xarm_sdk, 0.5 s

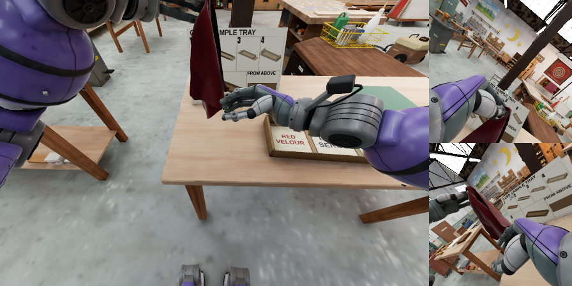R 440 -14 1062, -9 95 -30, 100 9 -3, 34, tips 15 23 124, 21 71 125, 4 72 125, -12 71 121. L 564 49 1224, 48 -82 -31, -87 -50 0, 0, tips 16 -45 124, 22 -53 126, 6 -42 123, -12 -47 122. Base. Camera 172 3 1274, 62 3 -79, 4 -100 0
right.set_servo_cartesian([440.1, -14.2, 1062.3, -174.8, -72.3, 90.1])
right.set_gripper_position(299)
right.move_thumb(14.9, 22.7, 124.5)
right.move_index(21.0, 71.3, 125.1)
right.move_middle(3.7, 71.7, 125.0)
right.move_ring(-12.0, 71.5, 121.4)
left.set_servo_cartesian([564.0, 48.5, 1223.9, -180.0, -71.9, -60.0])
left.set_gripper_position(0)
left.move_thumb(16.3, -45.2, 124.2)
left.move_index(22.2, -53.3, 126.5)
left.move_middle(5.8, -42.3, 123.0)
left.move_ring(-12.3, -47.3, 121.9)
base.move(0.0, 0.0, 0.0)

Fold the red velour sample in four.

right.set_servo_cartesian([498.0, -54.9, 1070.6, -178.2, -74.2, 76.4])
right.set_gripper_position(298)
right.move_thumb(14.7, 22.5, 124.5)
right.move_index(21.0, 70.9, 124.9)
right.move_middle(3.7, 71.0, 125.5)
left.set_servo_cartesian([563.9, 48.5, 1224.1, -179.9, -71.9, -60.0])
left.move_thumb(19.1, -76.6, 107.6)
left.move_index(18.9, -30.8, 116.0)
left.move_middle(4.8, -37.0, 120.5)
